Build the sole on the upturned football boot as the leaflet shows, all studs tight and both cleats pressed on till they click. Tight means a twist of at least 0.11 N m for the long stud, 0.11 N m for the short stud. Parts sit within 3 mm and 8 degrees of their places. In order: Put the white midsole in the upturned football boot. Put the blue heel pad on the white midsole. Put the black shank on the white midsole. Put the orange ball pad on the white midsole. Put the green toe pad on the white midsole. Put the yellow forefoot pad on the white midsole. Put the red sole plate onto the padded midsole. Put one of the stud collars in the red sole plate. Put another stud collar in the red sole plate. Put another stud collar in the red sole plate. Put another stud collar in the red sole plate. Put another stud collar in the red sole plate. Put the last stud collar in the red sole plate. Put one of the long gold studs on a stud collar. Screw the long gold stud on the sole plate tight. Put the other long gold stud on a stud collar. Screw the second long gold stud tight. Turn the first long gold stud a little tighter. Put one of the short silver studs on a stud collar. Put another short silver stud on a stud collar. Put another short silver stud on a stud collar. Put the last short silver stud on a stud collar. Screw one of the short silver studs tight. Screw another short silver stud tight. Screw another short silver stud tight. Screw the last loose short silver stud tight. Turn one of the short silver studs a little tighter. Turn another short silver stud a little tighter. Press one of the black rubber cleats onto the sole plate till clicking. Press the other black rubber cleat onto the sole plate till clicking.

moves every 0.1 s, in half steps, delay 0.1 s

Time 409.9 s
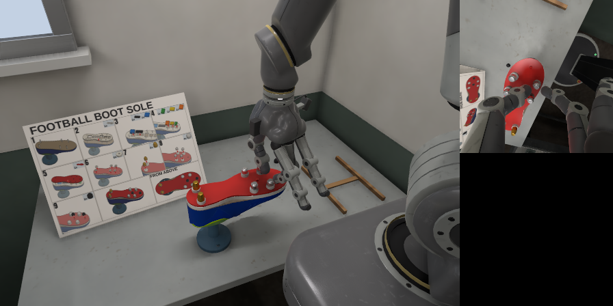C537 R524613382499600500568501427018t500478676i530621661m500519678r470623658e550468324

R497500506499402499500i500503497
R497500508500402500500
R495500510500402500500i500502498
R497498508500404500500
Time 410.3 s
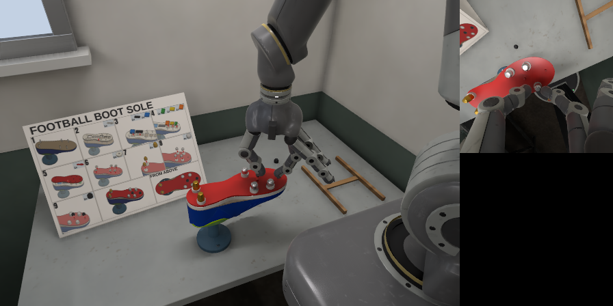C537 R523613384500600500600500493018t500478676i530622660m500519678r470624657e550468325

R497498508500404500500i500504496
R497500508500402500500
R497500508500402500500
R497500508499404501500
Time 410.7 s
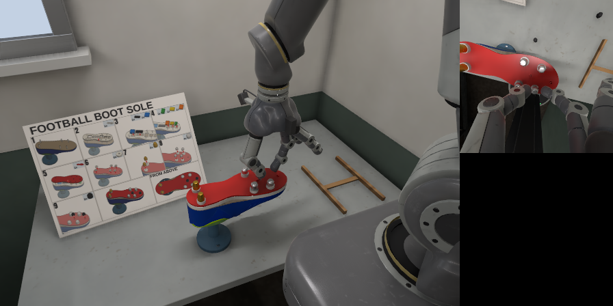C537 R522612385501600500578500563018t500478676i530622659m500519678r470624657e550469327

R498500507499404501500i500504496
R498500507500404500500
R498500507500402500500
R498500507500402500500
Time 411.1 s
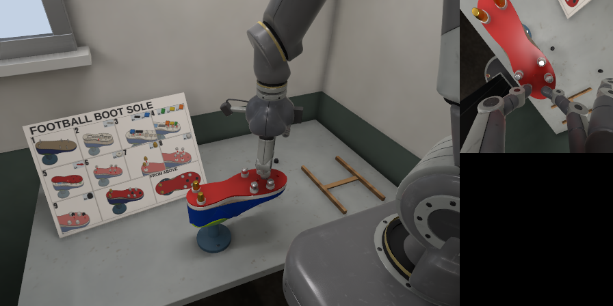C537 R521612387500600500514500599018t500478676i530622659m500519678r470624657e551469329

R497500508500404500500
R498500510500404500500
R498500510500404500500
R498500507500402500500
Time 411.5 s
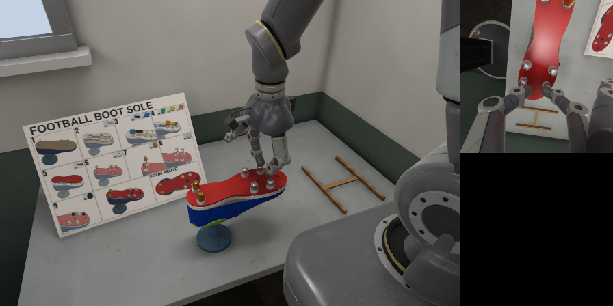C537 R521612389501600500443500582018t500478676i530622659m500519678r470624657e552469331

R498500507500402500500
R497500508500404500500
R495500510499404501500
R497500508499402501500
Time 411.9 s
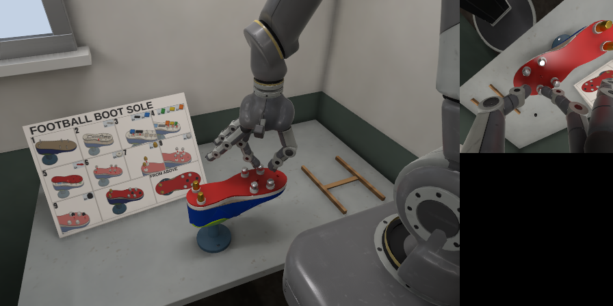C537 R520612391500600500402500522018t500478676i530622659m500519678r470624657e553470333

R497500508500402500500
R497500508500402500500
R497500508500400500500
R497500508500400500500
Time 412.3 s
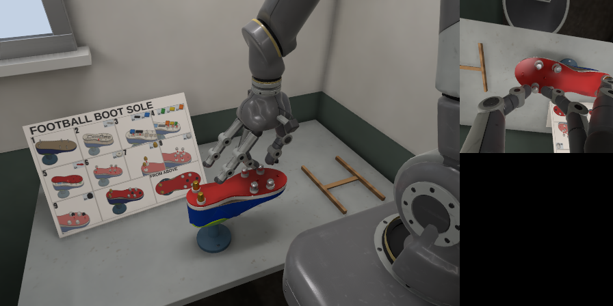C537 R519613392500600500414500448018t500478676i530622659m500519678r470624657e554470336

R498500507500400500500
R498502507500404500500
R498508507500412500500
R498516504500436500500e495506515
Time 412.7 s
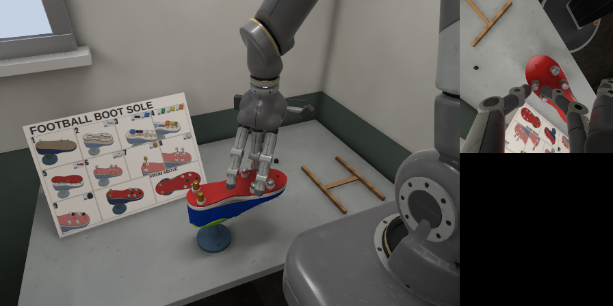C537 R519613394500600500472500404018t500478676i530622659m500519678r470624657e555471338

R500520503500470500500
R500516500
R500508500
hold
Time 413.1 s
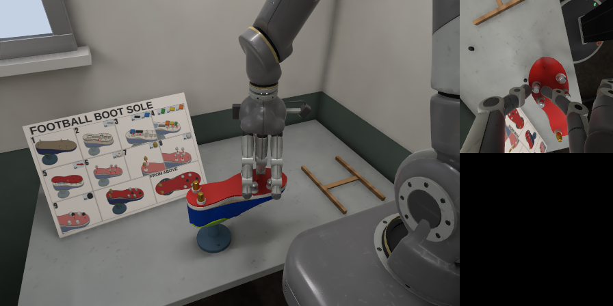C537 R519617395501600500494500400018t500478676i530622659m500519678r470624657e554472342

hold
Rt500505500i500503497m500496500
Rt500506500m500495500
Rt500506500m500495500
Rt500502499i500503497m500498499
